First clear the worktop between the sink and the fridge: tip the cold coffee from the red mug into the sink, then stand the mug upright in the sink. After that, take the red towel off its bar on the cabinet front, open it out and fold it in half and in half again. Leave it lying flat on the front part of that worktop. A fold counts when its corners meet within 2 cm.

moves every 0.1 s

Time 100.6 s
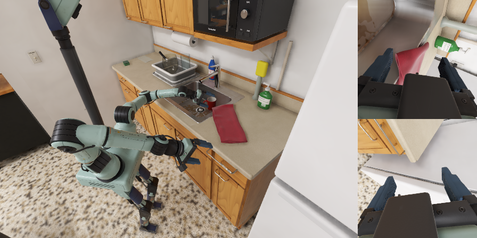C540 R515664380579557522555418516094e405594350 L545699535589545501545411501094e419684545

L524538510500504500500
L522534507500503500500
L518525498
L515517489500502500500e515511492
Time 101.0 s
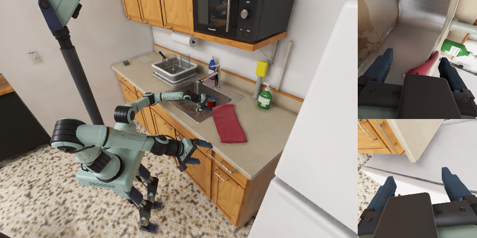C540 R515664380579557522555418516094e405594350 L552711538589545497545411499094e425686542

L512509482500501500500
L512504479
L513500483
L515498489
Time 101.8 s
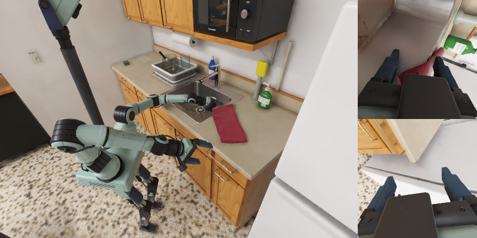C540 R515664380579557522555418516094e405594350 L560712530589545496545411499066e433688538

L501493501500500499490
L499495501500500499490
L500489501500500498490
L500487500500500497490e498501501
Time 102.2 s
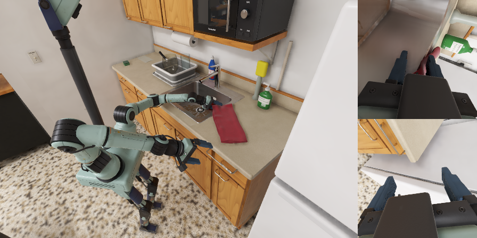C540 R515664380579557522555418516094e405594350 L561710530590543496543410499045e433687539

L500488500500500498490
L500489500500500498490
L500491500500500498490
L500494500500500499466
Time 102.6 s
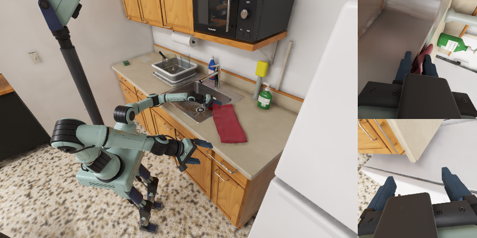C540 R515664380579557522555418516094e405594349 L561706530591541496541409499025e433687539

L500496500500500499500
hold
L500500500
hold
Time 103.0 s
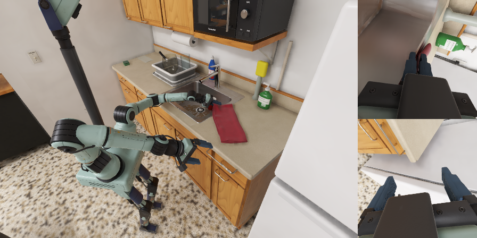C540 R515664380579557522555418516094e405594349 L561705530591541496541409499009e433687539

hold
hold
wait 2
L500495497504501500500
L501489494509503499500
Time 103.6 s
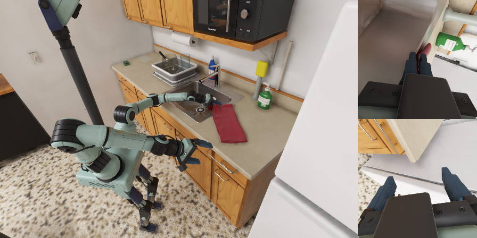C540 R515664380579557522555418516094e405594349 L561704530591541497540409497009e433687539

L502477488516506498500
L504469483523508497500e505481503
L505459477530511496500e507474503
L505455473535512496500e508469502
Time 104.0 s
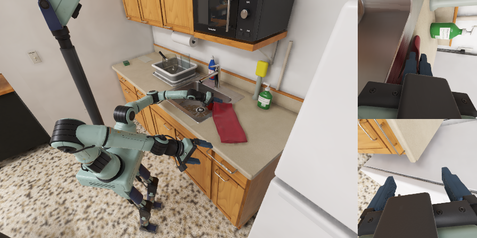C540 R515664380579557522555418516094e405594349 L562694524593537498535412469009e434681540

L505455470538513496500e510466501
R500500500 L504459466540514496500
L504464462542514497500
L504469458543514497500e514464495
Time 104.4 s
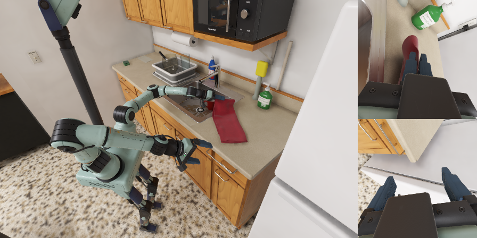C540 R515664380579557522555418516094e405594350 L563681513595533500523434428009e437669540

L504473456543513497500e515466492
L503475455543513497500e516466490
L503476455544513497500e516463487
L503476455544513497500e517460485
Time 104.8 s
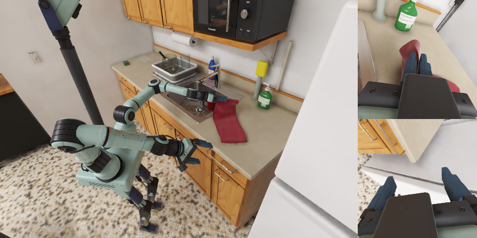C540 R515664380579557522555418516094e405594350 L563672498596528500507477403009e442658537

L504479454544513497500e517461482
L504485455544513498500e518463480
L504494456544512498500e519469477
L504501458545511498500e521474475
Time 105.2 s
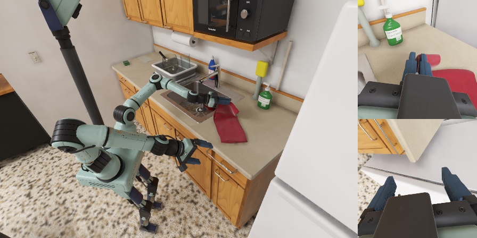C540 R515664380579557522555418516094e405594350 L564668483597524499493527404009e448646531

L505507458545510498500e523479473
L506511459545509499500e525482471
L506513459545509499500e525485470
L506513460544509499500e524487469
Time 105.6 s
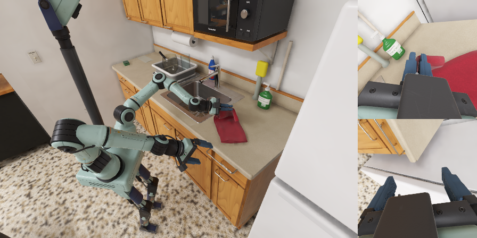C540 R515664380579557522555418516094e405594350 L566671469598520500485571431009e456639521

L505513462542509498500e522490469
L505511465537508498500e519492471
L504509473530506499500e515495477
L503506480521505500500e511496483
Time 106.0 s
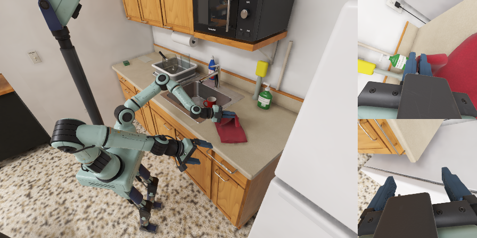C540 R515664380579557522555418516094e405594350 L567675459598518499483593467009e462637511

L501504489512503500500
hold
L500501498502500500500
hold
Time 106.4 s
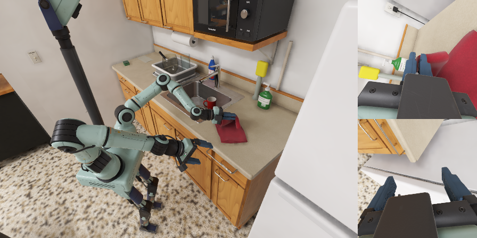C540 R515664380579557522555418516094e405594349 L567675456598517499483595474009e464636509

L500500500
hold
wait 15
L502502497502501500500
L506505493503501500500
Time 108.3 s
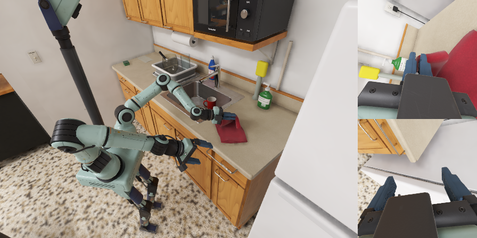C540 R515664380579557522555418516094e405594349 L567675456598518499483595474009e464636509

L511511486506501500500
L516514480508501500500
L518518475510502500500
L518519474510502501500
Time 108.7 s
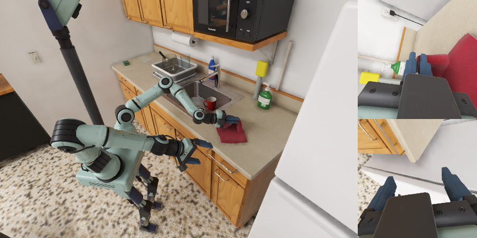C540 R515664380579557522555418516094e405594349 L572680451598517499483597482009e468640503

L513521475510501502500e516516476
L506521477508500504500
L496522481506499506500
L489521484504499508500e505496484
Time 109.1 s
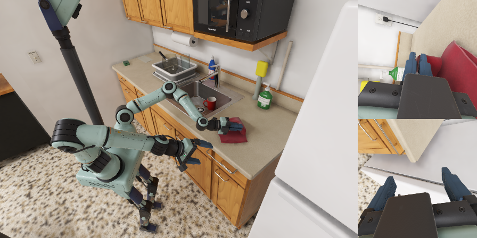C540 R515664380579557522555418516094e405594350 L575687443598521500479597491009e473644495

L485520487503499509500e502489485
L483519489502499509500e501488488
L482518491502498508500
L482517493501499508500
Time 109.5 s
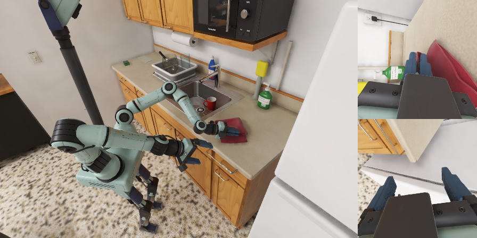C540 R515664380579557522555418516094e405594350 L569693439595530502470595494009e474641491

L483516493501499508500
L484514494501499507500
L486511495501499506500
L490508496
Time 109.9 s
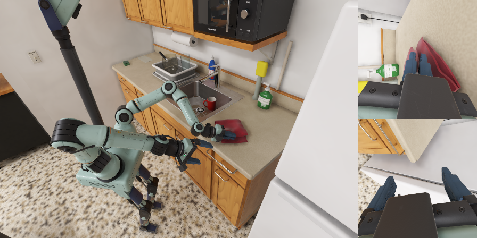C540 R515664380579557522555418516094e405594350 L564698437593537504463593495009e474640490

L494505498500500503500
hold
hold
hold
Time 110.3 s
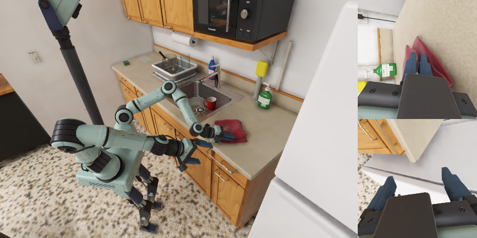C540 R515664380579557522555418516094e405594350 L562699437592539504461592495009e473639490

L501496497500505500500
L501493494500510500500
L501496492500514500500e493489508
L500503493500514500500e494493508
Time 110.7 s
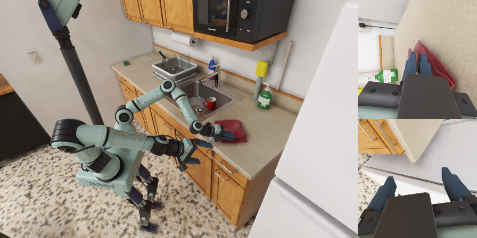C540 R515664380579557522555418516094e405594350 L562698435592539496461592498009e472638491

L499506495500511500500
hold
hold
hold
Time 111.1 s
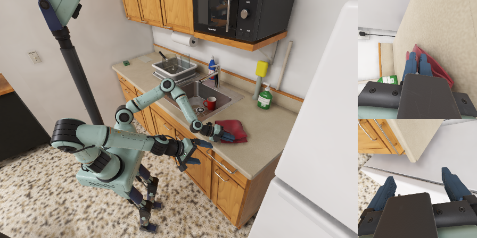C540 R515664380579557522555418516094e405594350 L562699434591539487461592502009e471637493

hold
hold
L501501495500504500500
L501501491500507500511
L501501491500507500500
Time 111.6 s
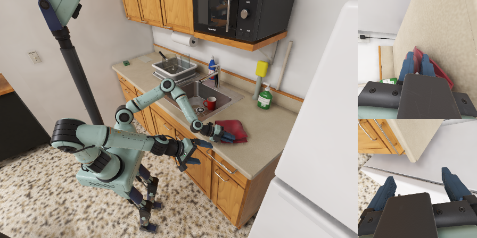C540 R515664380579557522555418516094e405594350 L562699432591539483461592503020e471637493

L500499495500504500515
L500498498
L500496499
L500496497
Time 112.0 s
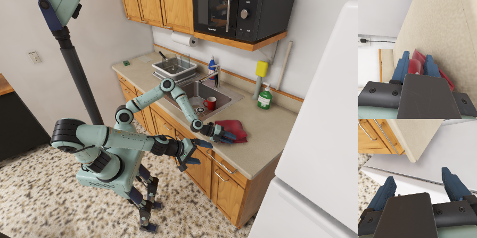C540 R515664380579557522555418516094e405594350 L562699431590539481461592504032e471637494

L500495495e500492493
L500497490e501491487
L500498485
L500500478
